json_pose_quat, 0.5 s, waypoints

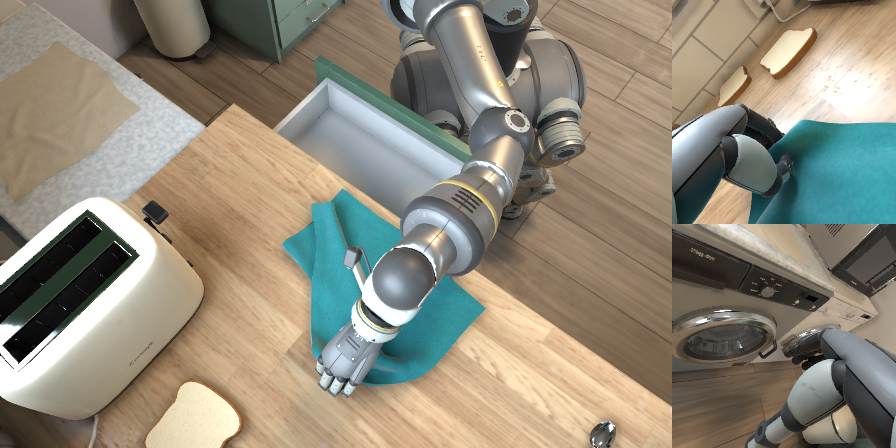R 550 23 909, 0 0 -100, 100 0 0, 81, tips 13 -10 103, 18 89 104, 3 89 105, -11 90 102, -24 88 86. L 487 813 921, 2 1 -100, -77 -64 -2, 2, tips 15 -41 97, 18 -54 103, 3 -57 103, -11 -64 102, -23 -65 91. Camera 481 965 1696, -1 -43 -90, -99 9 -4
{"right": {"position": [0.550, 0.023, 0.909], "rotation": [0.000, -0.707, -0.707, -0.001], "gripper": 0.081, "thumb": [0.013, -0.010, 0.103], "index": [0.018, 0.089, 0.104], "middle": [0.003, 0.089, 0.105], "ring": [-0.011, 0.090, 0.102], "little": [-0.024, 0.088, 0.086]}, "left": {"position": [0.487, 0.813, 0.921], "rotation": [0.010, -0.906, 0.422, -0.005], "gripper": 0.002, "thumb": [0.015, -0.041, 0.097], "index": [0.018, -0.054, 0.103], "middle": [0.003, -0.057, 0.103], "ring": [-0.011, -0.064, 0.102], "little": [-0.023, -0.065, 0.091]}}

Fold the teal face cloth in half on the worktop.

{"right": {"position": [0.550, 0.023, 0.910]}, "left": {"position": [0.483, 0.810, 0.919], "rotation": [0.014, -0.906, 0.422, -0.007], "gripper": 0.029, "thumb": [0.013, -0.018, 0.105], "index": [0.018, -0.060, 0.106], "middle": [0.003, -0.060, 0.105], "ring": [-0.011, -0.060, 0.102], "little": [-0.023, -0.062, 0.091]}}
